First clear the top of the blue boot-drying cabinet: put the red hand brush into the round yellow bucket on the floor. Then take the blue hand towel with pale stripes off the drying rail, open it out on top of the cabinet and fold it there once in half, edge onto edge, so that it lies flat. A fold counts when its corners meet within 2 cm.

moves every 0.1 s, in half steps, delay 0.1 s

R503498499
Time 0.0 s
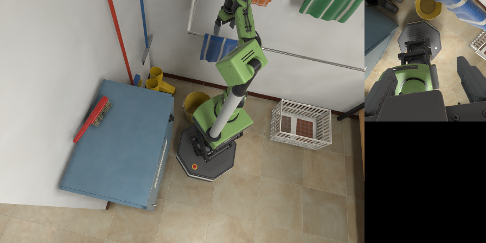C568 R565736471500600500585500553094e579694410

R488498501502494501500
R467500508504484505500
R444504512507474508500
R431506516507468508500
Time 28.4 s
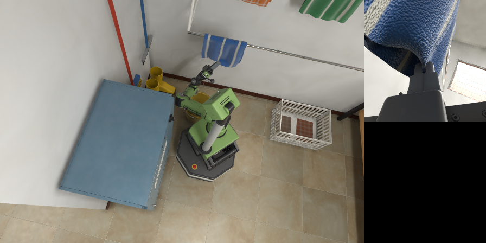C568 R584840499565430529480447417004e518869436

hold
hold
hold
hold
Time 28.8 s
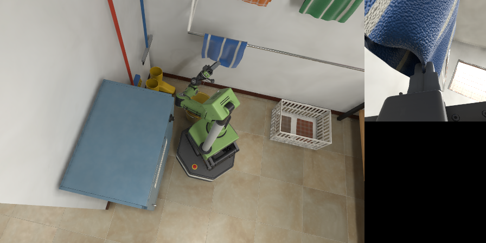C568 R584840499565430529480447417004e518869436

hold
hold
hold
hold
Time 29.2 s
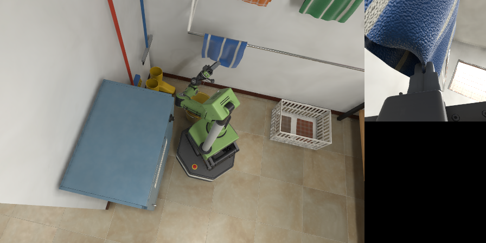C568 R584840499565430529480447417004e518869436

hold
hold
hold
hold
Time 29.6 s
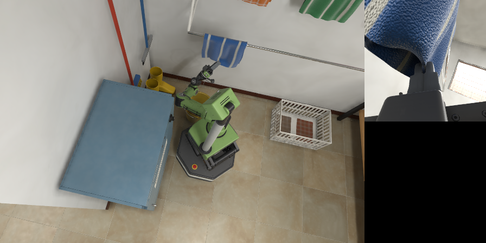C568 R584840499565430529480447417004e518869436

hold
hold
hold
hold
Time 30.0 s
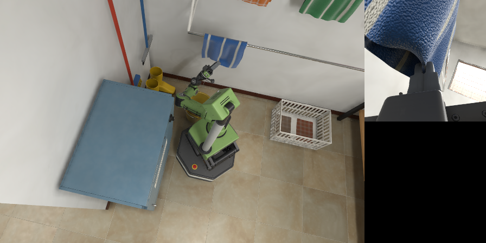C568 R584840499565430529480447417004e518869436

hold
hold
hold
R502498496
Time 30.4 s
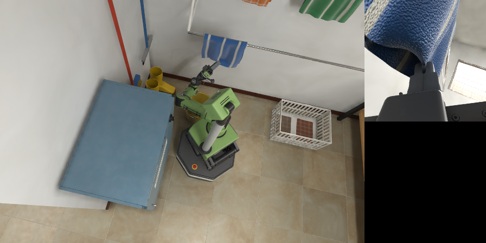C568 R584840499565430529480447417004e518869436

R496492482499498502500
R488482467
R485472451496500503500
R486466448495502502500
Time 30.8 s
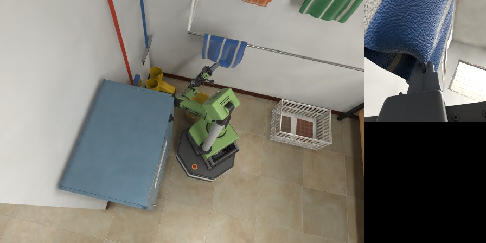C568 R582838493566431531482446418004e513864431

R490468454495502502500
R494474468495500502500
R499486484
R501494494
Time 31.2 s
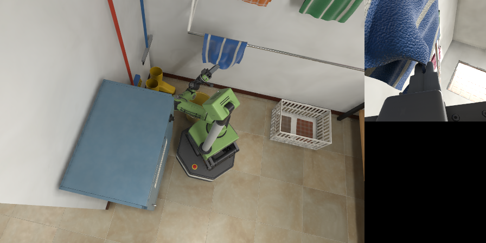C568 R580833486566433533482443420004e508857424

hold
hold
hold
hold
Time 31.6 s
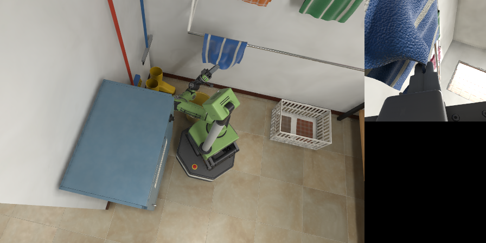C568 R580833486566433533482443420004e508857424

hold
hold
hold
hold
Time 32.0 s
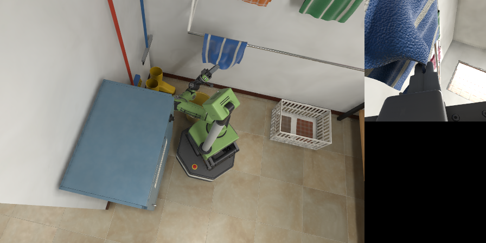C568 R580833486566433533482443420004e508857424

R503492499e502494501
R503484499e502486501
R504476500e500480500
R504472500e500474500
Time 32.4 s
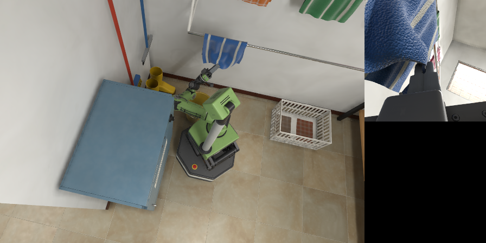C568 R580830486566433533482443420004e508855424

R503464499e501468498
R503456499e500456500
R503452499e500454500
R503450499e500452500
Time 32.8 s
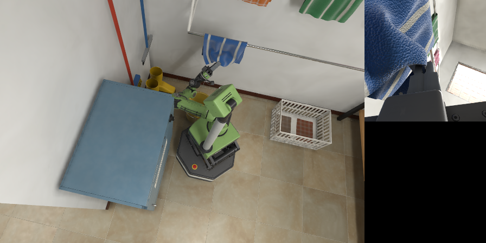C568 R580823486566433533482443420004e508849424

R503448499e500452500
R503456499e500458500
R503460499e500462500
R503466499e500466500
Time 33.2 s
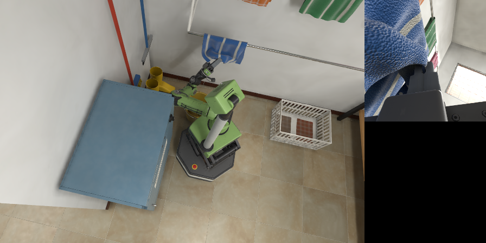C568 R580813486566433533482443420004e508839424

R503464499e501468498
R503460499e501464498
R503454499e500456500
R503460499e500460500
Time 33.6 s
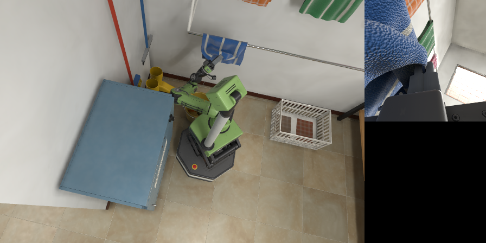C568 R580805486566433533482443420004e508832424

R503462499e502464501
R503464499e502466501
R504466500e502468501
R504464500e502466501
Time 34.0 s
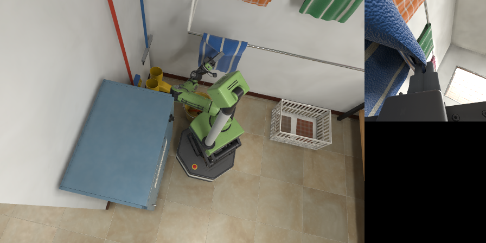C568 R580797486566433533482443420004e508822424

R503460499e500460500
R503458499e500460500
R503462499e500464500
R503466499e500468500
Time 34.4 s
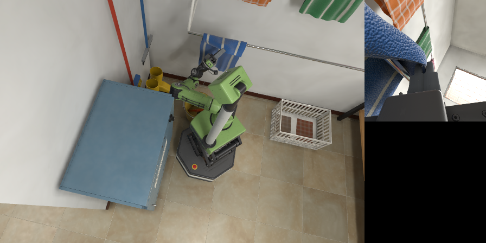C568 R580790486566433533482443420004e508816424

R503470499e500470500
R503466499e500468500
R503466499e500468500
R503468499e500468500
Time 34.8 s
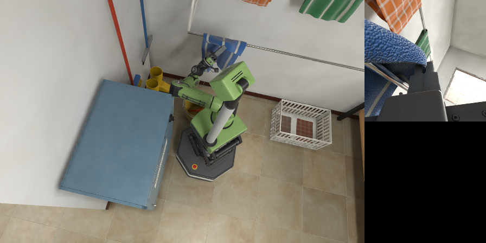C568 R580782486566433533482443420004e508807424

R503462499e500464500
R504458497e501464498
R505460498e500462500
R503460499e502462501
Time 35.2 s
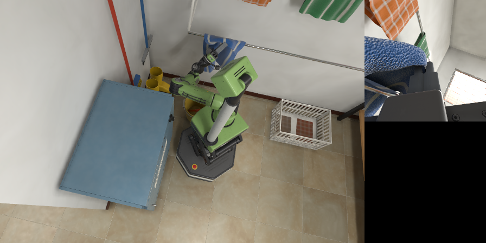C568 R580775486566433533482443420004e508800424

R503458499e502458501
R503454499e502456501
R504454497e500456500
R504458500e500462500
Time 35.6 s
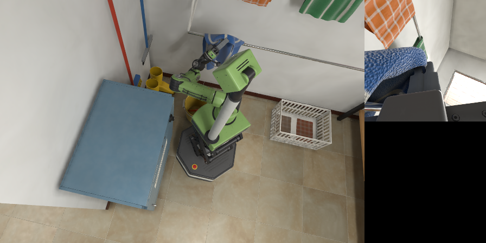C568 R580766486566433533482443420004e508791424

R504460500e500464500
R503460499e500462500
R503462499e500462500
R503458499e500460500
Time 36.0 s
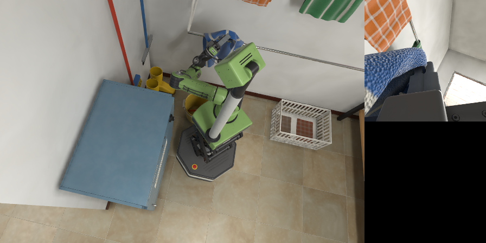C568 R580758486566433533482443420004e508783424

R505458498e500460500
R505458498e500460500
R503456499e502458501
R503456499e500458500
